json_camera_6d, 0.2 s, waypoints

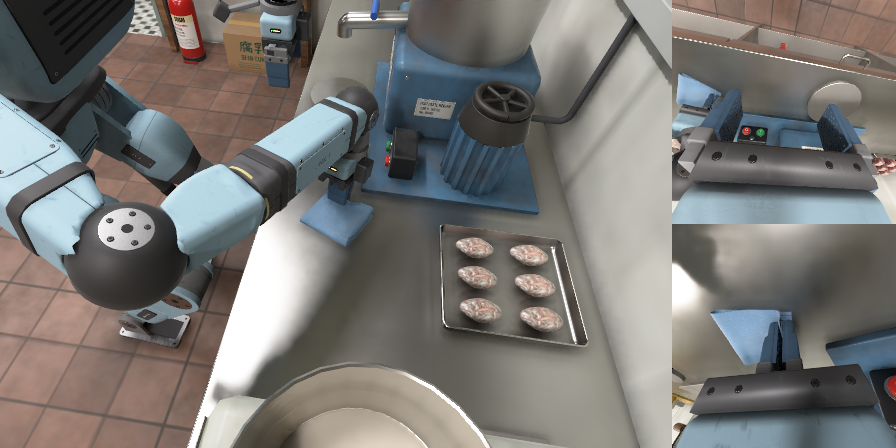R 6 -57 738, -14 72 68, 49 -54 68, 3. L -95 -300 724, -4 60 80, 14 -79 60, 94. Camera 576, 5 -60 -80
{"right": {"position": [0.006, -0.057, 0.738], "rotation": [-0.860, -0.428, 0.278, 0.491, -0.545, 0.680], "gripper": 0.003}, "left": {"position": [-0.095, -0.300, 0.724], "rotation": [-0.990, -0.136, 0.046, 0.136, -0.789, 0.599], "gripper": 0.094}}

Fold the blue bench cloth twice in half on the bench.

{"right": {"position": [0.009, -0.060, 0.739], "rotation": [-0.858, -0.432, 0.278, 0.494, -0.545, 0.678], "gripper": 0.030}, "left": {"position": [-0.095, -0.300, 0.724], "rotation": [-0.990, -0.135, 0.046, 0.135, -0.789, 0.599], "gripper": 0.094}}
